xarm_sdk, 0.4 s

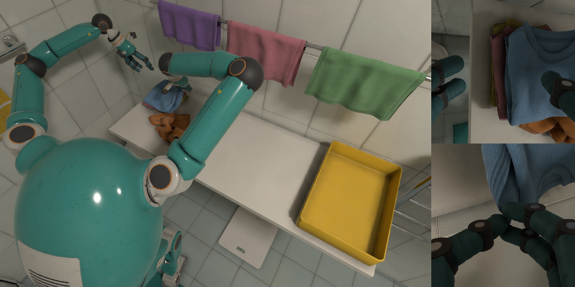R 545 -90 1003, 54 11 -84, 29 91 31, 0, tips 0 -5 143, 12 8 145, -12 4 144. L 621 121 1010, 20 -40 -90, -27 -90 34, 70, tips 0 44 146, 12 -43 147, -12 -43 147. Base. Camera -203 -448 1667, 58 17 -79, 26 -97 -2
right.set_servo_cartesian([544.6, -89.5, 1003.3, 159.9, 27.2, 153.1])
right.set_gripper_position(0)
right.move_thumb(0.0, -4.7, 142.6)
right.move_index(11.5, 7.6, 145.2)
right.move_middle(-11.5, 3.7, 143.9)
left.set_servo_cartesian([620.6, 121.1, 1009.9, 159.4, -16.9, -10.7])
left.set_gripper_position(469)
left.move_thumb(0.0, 44.0, 145.7)
left.move_index(11.5, -42.9, 146.9)
left.move_middle(-11.5, -42.7, 146.6)
base.move(0.0, 0.0, 0.0)

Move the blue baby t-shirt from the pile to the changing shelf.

right.set_servo_cartesian([532.9, -82.4, 1041.4, 159.1, 29.5, 151.6])
right.move_thumb(0.0, 3.5, 138.3)
right.move_index(11.5, -2.3, 141.0)
right.move_middle(-11.5, -1.6, 141.5)
left.set_servo_cartesian([620.5, 120.7, 1009.9, 159.5, -16.9, -10.7])
left.set_gripper_position(474)
left.move_thumb(0.0, 44.4, 145.8)
left.move_index(11.5, -43.3, 146.9)
left.move_middle(-11.5, -43.2, 146.7)
base.move(-0.1, 0.0, 0.0)
